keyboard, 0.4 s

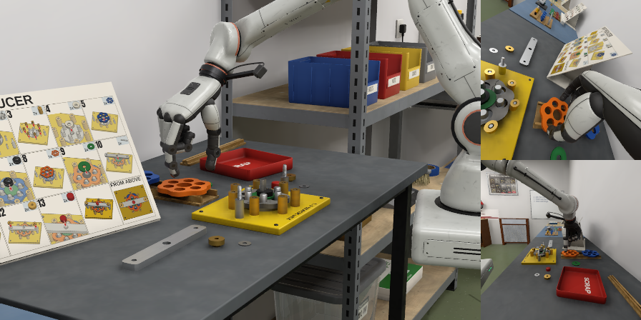R -104 425 1686, 1 100 -1, -76 0 -66, 49, tips 22 16 177, 22 112 176, 9 62 106, -14 58 93, -30 55 84. Base. Camera 501, 0 24 97, 100 0 0

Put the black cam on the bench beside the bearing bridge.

> d24 r8 s14 e16 x19 thumb 0 9 -17 index 2 -10 -15
